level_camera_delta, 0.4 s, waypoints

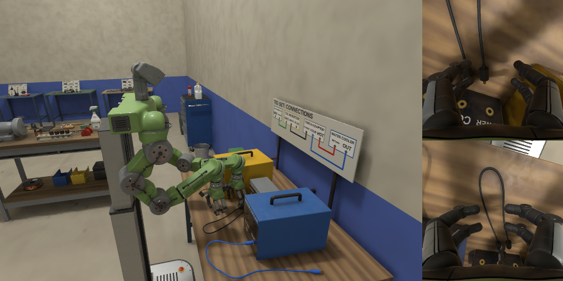R 8 772 1020, 0 100 0, -45 0 89, 38, tips 18 -27 131, 18 27 130, -18 27 130, -18 -27 131. L 130 817 1173, 0 100 0, -58 0 82, 74, tips 19 45 147, 18 -45 147, -18 -45 147, -18 45 146. Base. Camera 877, -1 35 94, 100 2 0

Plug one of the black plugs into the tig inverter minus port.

R500500500500500500499i500500500m500500500r500500500 L498535503500500500499t500500500i500500500m500499500r500500500 B500500500
